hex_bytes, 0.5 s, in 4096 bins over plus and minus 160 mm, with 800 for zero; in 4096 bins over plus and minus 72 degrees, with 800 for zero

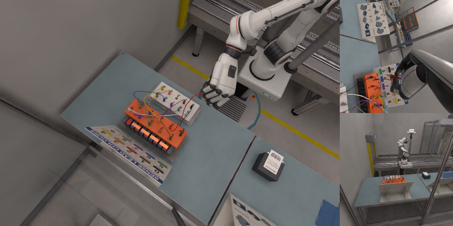R 183 699 326, -48 87 -13, 8 -10 -99, 0, tips 25 50 155, 26 77 157, 10 64 89, -14 61 80, -32 59 72. Base. Camera 1113, 5 94 35, 100 -5 0

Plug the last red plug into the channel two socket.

71A4F79817DB63A789FFE7FE7E880D7FF817806800800800800800800800800800800800800
